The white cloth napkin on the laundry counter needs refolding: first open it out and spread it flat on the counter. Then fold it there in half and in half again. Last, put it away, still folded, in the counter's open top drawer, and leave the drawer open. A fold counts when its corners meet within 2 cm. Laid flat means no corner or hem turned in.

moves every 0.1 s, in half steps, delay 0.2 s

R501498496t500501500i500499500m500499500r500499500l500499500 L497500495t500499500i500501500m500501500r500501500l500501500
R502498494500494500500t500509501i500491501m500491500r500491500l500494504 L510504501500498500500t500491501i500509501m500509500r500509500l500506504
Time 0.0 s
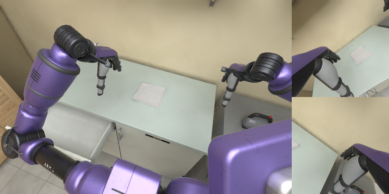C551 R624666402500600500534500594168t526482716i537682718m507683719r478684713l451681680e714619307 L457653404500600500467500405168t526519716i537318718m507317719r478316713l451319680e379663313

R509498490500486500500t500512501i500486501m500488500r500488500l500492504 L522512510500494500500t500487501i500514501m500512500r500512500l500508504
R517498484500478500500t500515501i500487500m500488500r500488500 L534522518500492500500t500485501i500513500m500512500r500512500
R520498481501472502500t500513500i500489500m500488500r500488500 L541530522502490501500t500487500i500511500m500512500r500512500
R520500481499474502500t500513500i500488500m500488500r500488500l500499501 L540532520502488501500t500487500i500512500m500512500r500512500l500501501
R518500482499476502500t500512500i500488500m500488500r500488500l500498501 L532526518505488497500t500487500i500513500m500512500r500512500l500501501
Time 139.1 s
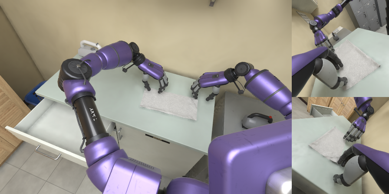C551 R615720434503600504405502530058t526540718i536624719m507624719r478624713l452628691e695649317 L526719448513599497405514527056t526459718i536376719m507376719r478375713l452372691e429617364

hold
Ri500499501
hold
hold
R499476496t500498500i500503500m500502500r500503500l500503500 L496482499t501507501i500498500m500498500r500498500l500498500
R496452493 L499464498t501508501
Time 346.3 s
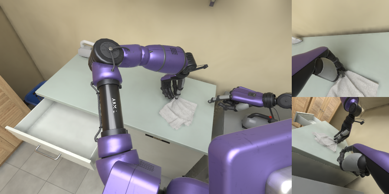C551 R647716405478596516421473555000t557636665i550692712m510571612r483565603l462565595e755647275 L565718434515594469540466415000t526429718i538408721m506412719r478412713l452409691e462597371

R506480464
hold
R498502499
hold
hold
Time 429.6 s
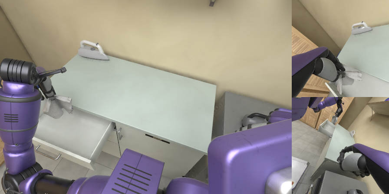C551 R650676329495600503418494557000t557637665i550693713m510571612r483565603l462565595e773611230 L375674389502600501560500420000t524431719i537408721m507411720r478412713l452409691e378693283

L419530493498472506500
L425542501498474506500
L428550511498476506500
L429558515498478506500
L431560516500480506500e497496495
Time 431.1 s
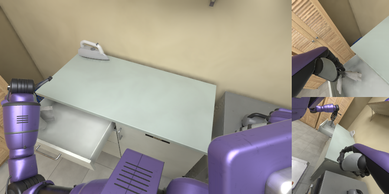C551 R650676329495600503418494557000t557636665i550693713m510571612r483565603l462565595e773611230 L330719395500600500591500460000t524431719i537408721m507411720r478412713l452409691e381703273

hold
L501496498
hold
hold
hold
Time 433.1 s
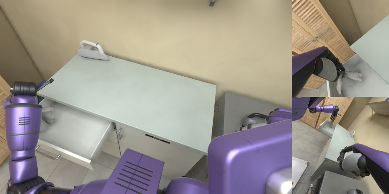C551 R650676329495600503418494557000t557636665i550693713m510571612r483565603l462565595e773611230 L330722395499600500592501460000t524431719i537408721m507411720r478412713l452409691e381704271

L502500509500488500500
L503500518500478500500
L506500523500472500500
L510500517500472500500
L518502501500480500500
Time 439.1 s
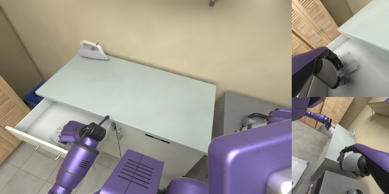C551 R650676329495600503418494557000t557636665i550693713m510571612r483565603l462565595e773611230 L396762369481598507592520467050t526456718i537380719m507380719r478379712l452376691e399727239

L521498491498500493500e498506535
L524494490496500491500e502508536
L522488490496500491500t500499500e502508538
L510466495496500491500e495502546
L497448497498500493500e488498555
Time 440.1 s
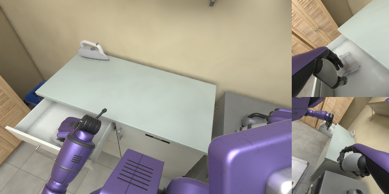C551 R650676329495600503418494557000t557636665i550693713m510571612r483565603l462565595e773611230 L399747367493600503594507466050t526456718i537380719m507380719r478379712l452376691e397726246

L436420513495502495500e455442549
L432424514497502495500e458440546
L427436516499502498500e448416531
L422452517e444402515
L416470524501500504500e458424515
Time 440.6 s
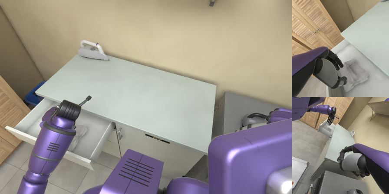C551 R650676329495600503418494557000t557636665i550693713m510571612r483565603l462565595e773610230 L384728371501600500593499463050t526456718i537380719m507380719r478379712l452376691e384709251

L411484529503502505500e477456523
L406496531e487474525
L402500530e488476526
L402500528504500507500e488476528
L404500529e488478528
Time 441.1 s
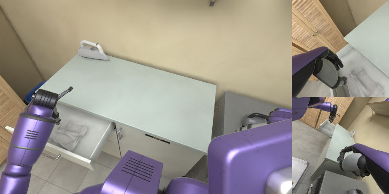C551 R650676329495600503418494557000t557637665i550693713m510571612r483565603l462565595e773611230 L361722379503600498592496461050t526456718i537380719m507380719r478379712l452376691e377696252

L409500528e490478528
L416500526506498508500e490478526
L426500520
L440500514505500510500
L466498509
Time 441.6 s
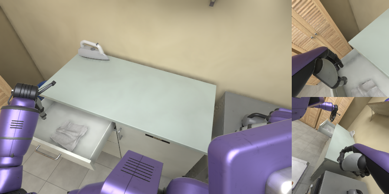C551 R650676329495600503418494557000t557636665i550693713m510571612r483565603l462565595e773611230 L337722387504600498591495460050t526456718i537380719m507380719r478379712l452376691e374690258

L490500499
hold
hold
hold
L498500499500498500500
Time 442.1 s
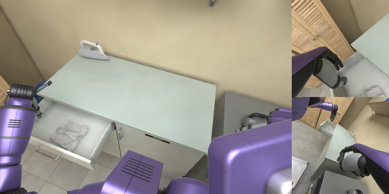C551 R650676329495600503418494557000t557636665i550693713m510571612r483565603l462565595e773611230 L331722389500600500592500460050t526456718i537380719m507380719r478379712l452376691e374690258

L496500499498494493500
L492502500495488488500
L486504498492484485500
L482506497490482483500
L484504498491480481500
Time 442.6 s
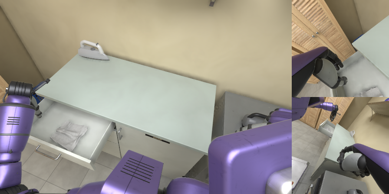C551 R650676329495600503418494557000t557636665i550693713m510571612r483565603l462565595e773611230 L330723389506600498594494466050t526456718i537380719m507380719r478379712l452376691e374689261

L482504497488478482500
L480504496488478484500e490446564
L482504497490478485500e491444562
L482506497490478485500
L480504496490478485500
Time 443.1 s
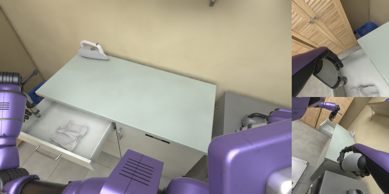C551 R650676329495600503418494557000t557637665i550693713m510571612r483565603l462565595e773611230 L327725388527596490595471487050t526456718i537380719m507380719r478379712l452376691e372680275

L480506496492478485500
L483506495492478485500
L483504493491480487500
L485502494493482490500
L487502494494484492500
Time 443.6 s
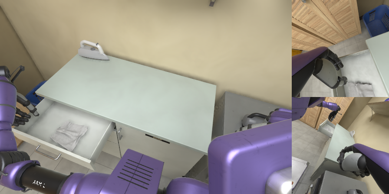C551 R650676329495600503418494557000t557636665i550693713m510571612r483565603l462565595e773611230 L324727388549587489587452511050t526456718i537380719m507380719r478379712l452376691e371669288

L490502493495488495500
L493498494498494499500
hold
L501496498500500506500
hold
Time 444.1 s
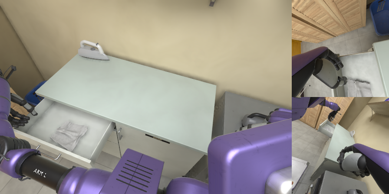C551 R650676329495600503418494557000t557636665i550693713m510571612r483565603l462565595e773611230 L322727387558581490580445524050t526456718i537380719m507380719r478379712l452376691e372658298

hold
L507496496503508503500t500504500i500496500m500496500r500496500l500496500
L512492495504516507500t500512500i500488500m500488500r500488500l500488500
L518492495505524510500t500520500i500480500m500482500r500483501l500480500
L522492496505528510500t500524499i500476500m500480500r501481501l500476500
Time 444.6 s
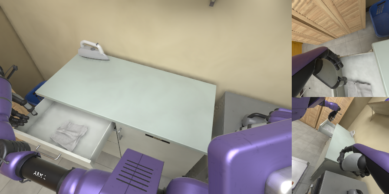C551 R650676329495600503418494557000t557637665i550693713m510571612r483565603l462565595e773611230 L322727387554583490583448520055t526458718i537378719m507378719r478377712l452373691e372660296

L524492495504530509500t500526499i500475500m500478500r501478501l501481499
L524490496504532509500t500525500i500477500m500476500r500476500l501483496e498508485
L526492497504532507500t500518500i500482500m500478500r500478499l500488496e498506485
L526492495504530507500t500511500l499491497e499508483
L523492494506530508500t500504500r500494499
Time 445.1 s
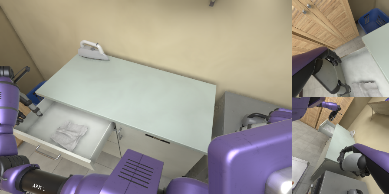C551 R650676329495600503418495557000t557637665i550693713m510571612r483565603l462565595e773611230 L325724386537591482592461494131t526497718i537339720m507341720r478341714l453340689e371672285

L523490494506530508500l499496498
L523490494504530507500l500497499
L523490494504530507500
L524492495504530507500
L524496496506530508500
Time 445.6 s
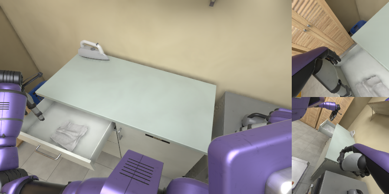C551 R650676329495600503418495557000t557636665i550693713m510571612r483565603l462565595e773611230 L330721385519596479590474466145t526504718i537333719m507332719r478331712l451330686e371680274

L529500500509530507500e504512480
L534504504512528503500e504514478
L536508506512528503500
L536510506512530503500
L535508508513530504500
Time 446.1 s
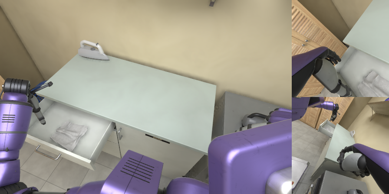C551 R650676329495600503418495557000t557636665i550693713m510571612r483565603l462565595e773610230 L337721385503599483579487440145t526504718i537333719m507332719r478331712l452330686e373687263

L536508506513530504500
L536508506513528504500
L536512506514528502500
L531522507512526501500
L524536505510520501500e511516482
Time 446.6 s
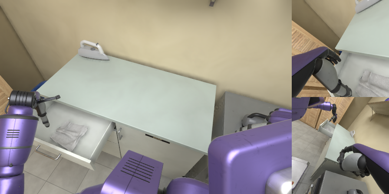C551 R650676329495600503418494557000t557637665i550693713m510571612r483565603l462565595e773611230 L346723389492600495558501419145t526504718i537333719m507332719r478331712l452330686e377697251

L513560504506510500500e510516486
L506582502503504497500e512522493
L504590501e513524499
L502584501e512522501
L500572500e512520503
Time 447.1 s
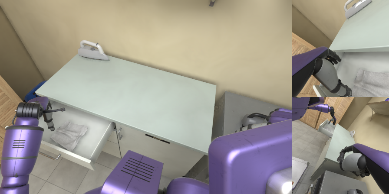C551 R650676329495600503418494557000t557636665i550693713m510571612r483565603l462565595e773611230 L350738391490600501547505412145t526504718i537333719m507332719r478331712l452330686e382704243

L502562501e511518505
L500550500e508514509
L501538498e504510509
L501520498
L499506498502500501500
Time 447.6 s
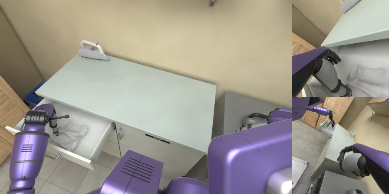C551 R650676329495600503418494557000t557637665i550693713m510571612r483565603l462565595e773610230 L351755391491600501547505412145t526504718i537333719m507332719r478331712l452330686e385709240

hold
hold
L501514498
L501526498
L501528498
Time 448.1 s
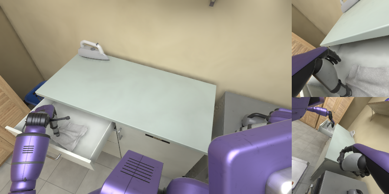C551 R650676329495600503418494557000t557637665i550693713m510571612r483565603l462565595e773611230 L350757391491600502547506412145t526504718i537333719m507332719r478331712l452330686e386710239

L501518498
L499510498
L499506498
hold
hold
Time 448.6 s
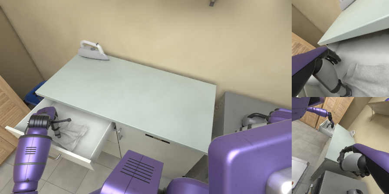C551 R650676329495600503418494557000t557636665i550693713m510571612r483565603l462565595e773611230 L350763391491600502547506412145t526504718i537333719m507332719r478331712l452330686e387712238

hold
hold
L501502498
L501504498
hold
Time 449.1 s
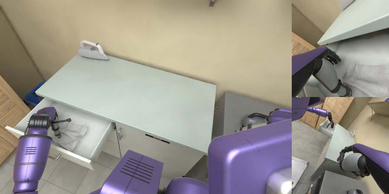C551 R650676329495600503418494557000t557636665i550693713m510571612r483565603l462565595e773611230 L351763391491600502547506412145t526504718i537333719m507332719r478331712l452330686e387712238

Lt501500500
hold
hold
L498502493
L498502487t501499500
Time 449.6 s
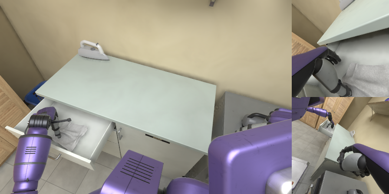C551 R650676329495600503418494557000t557636665i550693713m510571612r483565603l462565595e773611230 L351763391491600501547505412145t526504718i537333719m507332719r478331712l452330686e387712239

L498502485
L496502484
L496502484
L496502484t500501500
L497504482
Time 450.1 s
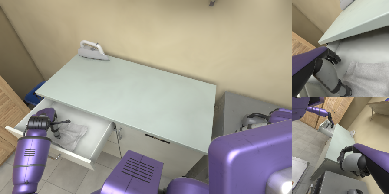C551 R650676329495600503418494557000t557636665i550693713m510571612r483565603l462565595e773611230 L350763389491600502547506412144t527503718i537333719m507332719r478331712l452330686e388712237

L498504485
L499502489
hold
hold
hold
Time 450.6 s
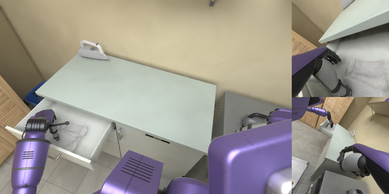C551 R650676329495600503418494557000t557637665i550693713m510571612r483565603l462565595e773611230 L350763386491600501547505412145t527504718i537333719m507332719r478331712l452330686e389712234

L498502493
L497502489
L496502486
L496502486
L496502486t499500500
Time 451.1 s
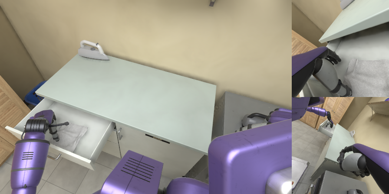C551 R650676329495600503418494557000t557636665i550693713m510571612r483565603l462565595e773611230 L349763385491600501547505412145t527504718i537333719m507332719r478331712l452330686e389712233

L496504486
L497504489
hold
hold
hold
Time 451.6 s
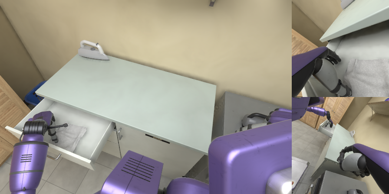C551 R650676329495600503418494557000t557636665i550693713m510571612r483565603l462565595e773611230 L349763382491600502547505412145t526504718i537333719m507332719r478331712l452330686e390713231

L500478500
L501450504e480480526
L500426508e472470534
L499414510e468466541
L499408512e465464548
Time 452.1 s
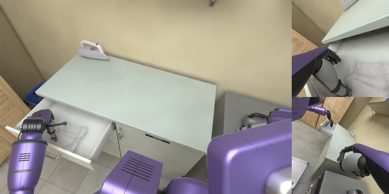C551 R650676329495600503418494557000t557636665i550693713m510571612r483565603l462565595e773611230 L349756383491600502547506412145t526504718i537333719m507332719r478331712l452330686e389711231

L499404512e464460552
L499404512e465458557
L496406513e464454560
L490422514497494497500
L482444512491488493500
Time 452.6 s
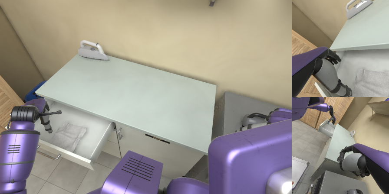C551 R650676329495600503418494557000t557636665i550693713m510571612r483565603l462565595e773610230 L348732386491600503547507412145t526504718i537333719m507332719r478331712l452330686e383704238

L470468510488480492500
L462486508486474490500
L459496505484472489500
L459494505484472489500
L459492507486474492500
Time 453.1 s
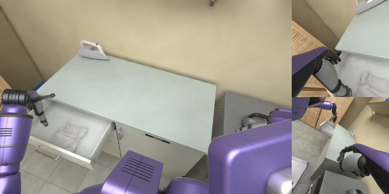C551 R650676329495600503418494557000t557636665i550693713m510571612r483565603l462565595e773611230 L342722389500600493561494421145t526504718i537333719m507332719r478331712l452330686e376694252

L459492505487474494500e480440571
L459496505487472494500e481434567
L457496504487472494500e485438573
L457496504485472494500e490436572
L459494505487474494500e492434573
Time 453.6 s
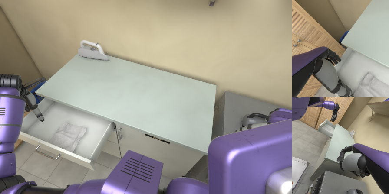C551 R650676329495600503418494557000t557636665i550693713m510571612r483565603l462565595e773611230 L332721390516597480578475442145t526504718i537333719m507332719r478331712l452330686e371682268

L458494502487474494500e496434572
L458494501487472496500
L456496502488472497500
L458496502488474497500
L460494501488476499500
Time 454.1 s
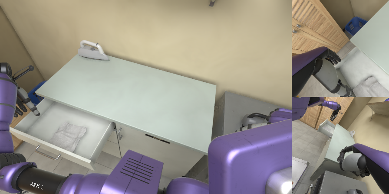C551 R650676329495600503418494557000t557637665i550693713m510571612r483565603l462565595e773611230 L323720391534590472585458469145t526504718i537333719m507332719r478331712l452330686e370666286

L463492500490478499500
L468492497491480502500
L472492496493482504500
L482494497
L490496499501496511500
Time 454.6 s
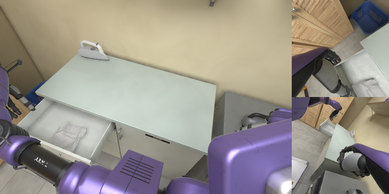C551 R650676329495600503418494557000t557636665i550693713m510571612r483565603l462565595e773610230 L315719392550581470584446493145t526504718i537333719m507332719r478331712l452330686e374644306

hold
L501498498
L507498496501502502500t500496500i500504500m500504500r500505500l500501500
L521502500505504505500t500488500i500512500m500512500r500513500l500507503
L536502506510504509500t500488500i500512500r500513500l500505502
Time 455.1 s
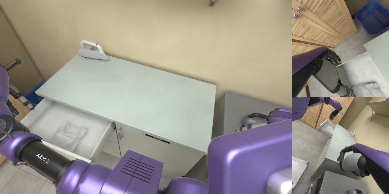C551 R650676329495600503418494557000t557637665i550693713m510571612r483565603l462565595e773611230 L313719392547583471586450496145t526504718i537333719m507332719r478332712l452331686e376641309

L550502506512506510500t500489500i500512500m500512500r500511500l500507503e486554448
L562506507512508510500t500497500i500501500m500501500r500505500l500509503e489540451
L570512510512508508500t500499500i500502500m500502500r500503500l500508503e493532467
L575512513512510508500t500497500i500503500m500501500e498530472
L580512519514510508500t500498500i500502500l500502500
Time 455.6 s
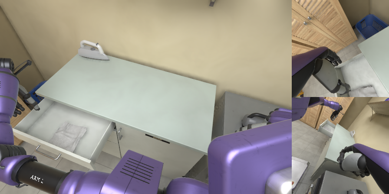C551 R650676329495600503418495557000t557637665i550693713m510571612r483565603l462565595e773611230 L322719396532593481593466488117t526490718i537347720m507346719r478348712l452342690e371660292

L582514517516510509500t500495500i500502500
L578516518518510511500t501487500i500506500m500504499
L562528518518508511500t500498500i500501500m500501500
L545544517518506511500t500503500m500501500
L532554518517504513500i500497500e502512486
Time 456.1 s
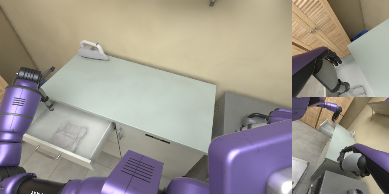C551 R650676329495600503418495557000t557637665i550693713m510571612r483565603l462565595e773610230 L341721402511599497596488476102t527480718i537353719m507350719r478349712l452346691e370675276

L526558518517504513500e505520489
L521564514514504510500e507524496
L516572511510502507500e506518502
L509578507e503506511
L505580504503500497500e502502515
